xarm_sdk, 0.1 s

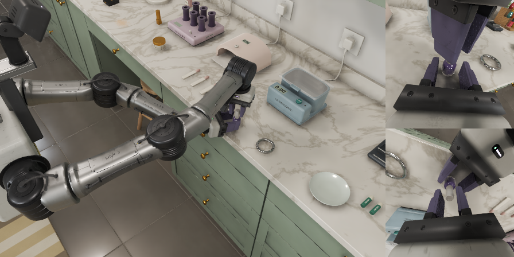R 722 -240 75, 0 0 -100, -52 85 0, 28. L 708 -236 28, 94 -28 -17, -29 -96 0, 45. Base. Camera 131 -868 927, 36 56 -74, 82 -57 -3
right.set_servo_cartesian([722.2, -239.9, 74.6, -180.0, -0.1, -148.4])
right.set_gripper_position(251)
left.set_servo_cartesian([707.5, -236.2, 27.7, -178.8, -80.2, -18.0])
left.set_gripper_position(407)
base.move(0.0, 0.0, 0.0)

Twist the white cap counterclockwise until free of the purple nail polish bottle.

right.set_servo_cartesian([723.1, -239.5, 68.6, -180.0, -0.1, -148.5])
left.set_servo_cartesian([717.8, -239.0, 25.7, -178.9, -80.2, -18.0])
